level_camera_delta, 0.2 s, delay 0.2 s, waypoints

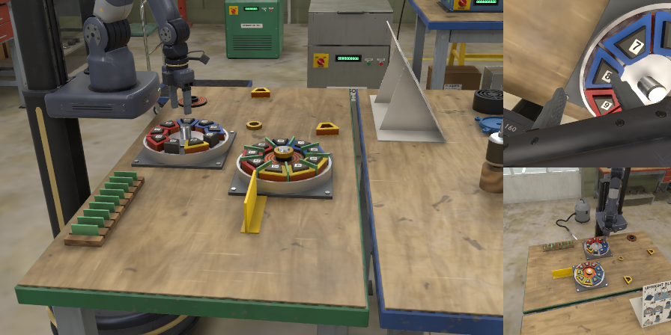R -226 549 1578, 1 100 -1, 61 -1 -79, 66. Base. Camera 641, -1 43 90, 100 3 0

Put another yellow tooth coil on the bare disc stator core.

R598505649501532500500 B500500500
